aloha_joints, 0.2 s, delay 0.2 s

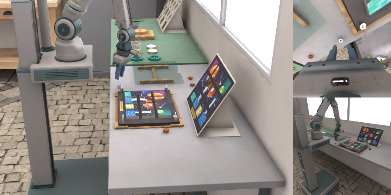R joints 18 27 -6 142 11 23 -2, 305 -99 76, -18 10 -98, -53 -85 0, 34. Torso joints 611. Base. Camera 228 -2016 822, 10 90 -41, 99 -11 0
[0.308, 0.479, -0.109, 2.481, 0.199, 0.394, -0.041, 0.31, 0.611, 0.000, 0.000, 0.000]

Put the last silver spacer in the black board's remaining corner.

[0.330, 0.557, -0.073, 2.476, 0.227, 0.320, -0.059, 0.31, 0.611, 0.000, 0.000, 0.000]
